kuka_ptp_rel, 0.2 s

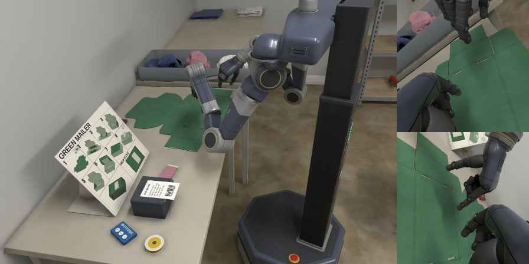R joints 38 12 -40 129 32 -94 -50, 410 -119 133, 37 -8 -93, 43 90 9, 33, tips 15 13 125, 15 80 125, 6 43 74, -9 40 66, -21 39 60. L joints 30 36 -56 104 47 -86 -20, 445 37 96, 2 2 -100, -46 89 1, 64, tips 15 7 124, 15 -101 125, 6 -44 75, -10 -40 66, -22 -39 59. Torso joints 544. Base. Camera -253 1123 812, 47 -69 -56, -85 -52 -8

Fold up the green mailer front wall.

R: PTP_REL {A1 4.41, A2 -7.86, A3 1.21, A4 1.72, A5 2.01, A6 -1.40, A7 -15.56}
R: GRIP(33.3)
L: PTP_REL {A1 -7.11, A2 4.42, A3 0.79, A4 -8.00, A5 0.39, A6 4.81, A7 -0.68}
L: GRIP(64.1)
